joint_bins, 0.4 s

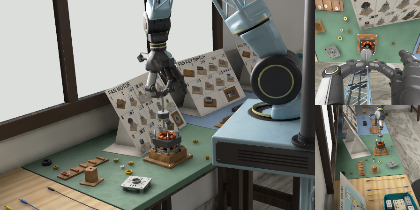R joints -7 26 -42 121 22 40 58, 534 -260 1060, -1 -5 -100, -28 -96 5, 2, tips 0 -15 157, 30 96 176, 0 10 160, -30 95 176. Torso joints 580. Base. Camera -184 1257 1524, 42 -86 -29, -90 -42 -6

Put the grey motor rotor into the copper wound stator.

131 128 128 128 129 127 124 0 128 128 128 128 128 128 128 128 128 128 128 128 128 128 128 128
